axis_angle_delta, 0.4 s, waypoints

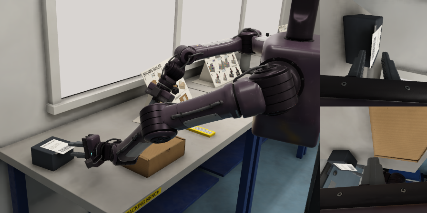R 587 -131 182, 32 47 -82, -95 20 -25, 0. L 772 109 84, 98 -2 -21, 21 0 98, 30. Base. Camera -32 1074 737, 40 -85 -36, -90 -44 4

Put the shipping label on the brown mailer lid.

right position: 0.0 0.0 0.0
left position: 1.6 0.0 -0.3; rotation: 0.17 0.06 0.98 0.6; gripper: 0.0
base: 0.0 0.0 0.0
